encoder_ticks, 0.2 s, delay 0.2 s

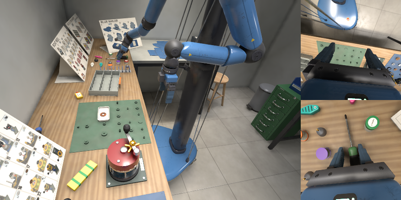R joints 70 22 43 32 -58 93, 338 -628 17, 48 0 -88, 1 -100 1, 45. L joints -10 -47 141 0 -94 10, 159 202 192, 0 0 -100, 0 100 0, 94. Torso joints 845. Base. Camera 407 804 645, -22 -76 -61, -97 21 9
2844,2296,2533,2413,1385,3111,45,1934,1515,3649,2048,979,2162,94,845,0,0,2048

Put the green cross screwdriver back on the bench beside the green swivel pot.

2844,2278,2585,2402,1355,3132,45,1937,1515,3649,2048,980,2159,94,845,0,0,2048
